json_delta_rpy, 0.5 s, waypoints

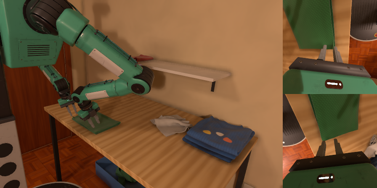R 315 -104 66, 38 -1 -92, 92 0 38, 29. L 307 143 50, 27 -9 -96, -92 28 -28, 24. Base. Camera -225 -965 584, 69 65 -32, 69 -72 4

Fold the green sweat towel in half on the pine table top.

{"right": {"position": {"x": 0.0, "y": -0.2, "z": 0.0}}, "left": {"position": {"x": 5.5, "y": -1.0, "z": 10.0}, "rotation": {"roll": 0.6, "pitch": 1.9, "yaw": 2.6}}, "base": {"forward": 0.2, "left": 0.0, "turn_left": 0.0}}
